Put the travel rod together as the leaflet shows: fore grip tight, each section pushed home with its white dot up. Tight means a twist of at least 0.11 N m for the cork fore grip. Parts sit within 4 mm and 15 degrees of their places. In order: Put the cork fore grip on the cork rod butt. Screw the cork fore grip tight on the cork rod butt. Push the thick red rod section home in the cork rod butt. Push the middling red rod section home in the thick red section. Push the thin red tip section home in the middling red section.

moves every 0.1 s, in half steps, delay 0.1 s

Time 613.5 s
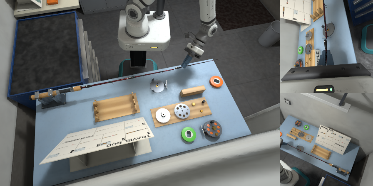C566 R564697376454569444481553582003e550574428

R500506503
R500502500
hold
hold
hold
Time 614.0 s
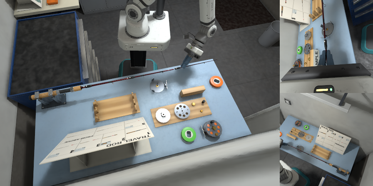C566 R564698377454569445481553582003e550575428

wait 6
R496498498
R493498497
R489498498
R489498498
R488500496
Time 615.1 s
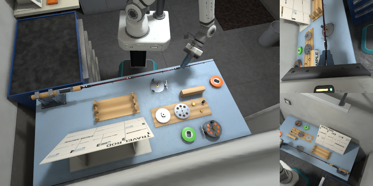C566 R562698376454569445481553583003e549574427

R488500496
R486500498
R486498498
R488500496
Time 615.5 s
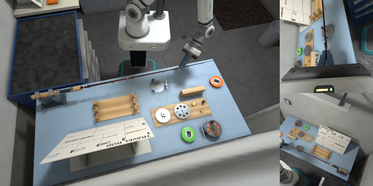C566 R560698376454569445481553583003e548573427

R488500496
R489500498
R489498498
R489498498
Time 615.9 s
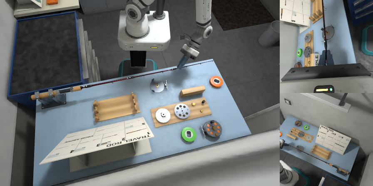C566 R558698375454569445481553583003e547573426

R486500498
R486500498
R486500498
R483500497
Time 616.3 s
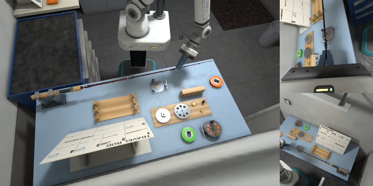C566 R556697375454570444481553582003e546572426

R497500500
hold
hold
hold
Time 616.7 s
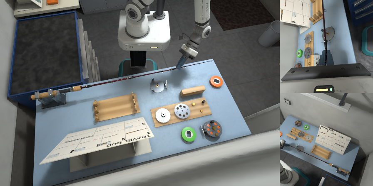C566 R556697375454569445481553583003e546573426

hold
hold
R500500500
R501500502
hold
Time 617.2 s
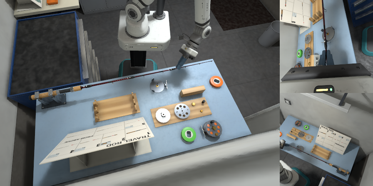C566 R556697375454569445481553583003e546573426

R503500500
hold
hold
R503500500500498500537
hold
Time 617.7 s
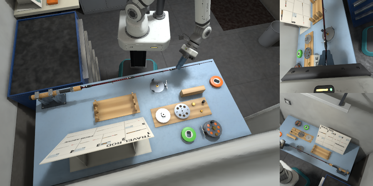C566 R556698375453569445481553583003e547573426

hold
hold
hold
hold
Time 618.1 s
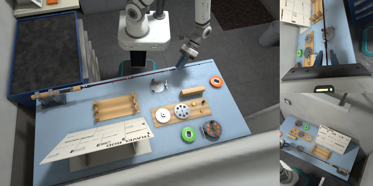C566 R557698375454569444480553582032e547573426

hold
hold
R501496502
R503494505
R507488510
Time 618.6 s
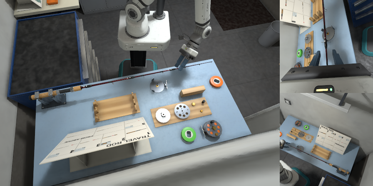C566 R557697375454569444480553582040e547573427

R511480516
R518472522
R525464529
R527456532
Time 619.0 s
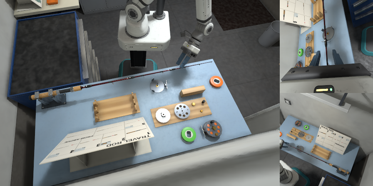C566 R559693378454569444480553582040e544570431

R528448534
R526438533
R526430531
R522430528
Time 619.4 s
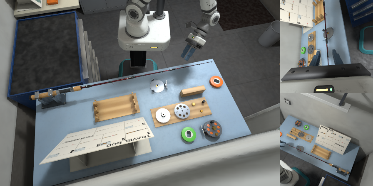C566 R565682385454569444480553582040e538566438

R519436523
R514450517
R510466510
R505480507
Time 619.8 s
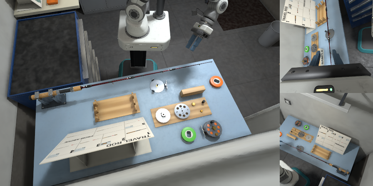C566 R569670389454569444480553582040e532563441

hold
R500498500
hold
hold
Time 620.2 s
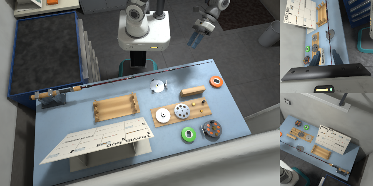C566 R569668390454569444480553582040e532563442

hold
hold
hold
hold
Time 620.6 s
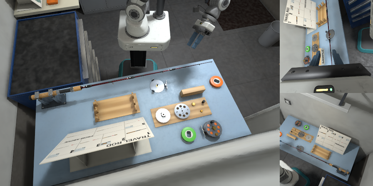C566 R569668390454569444480553582040e532563442

hold
hold
hold
hold
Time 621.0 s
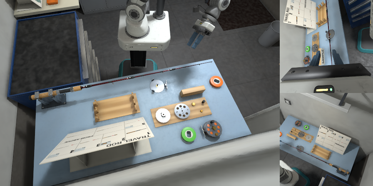C566 R569669390454569444480553582040e532563442

done
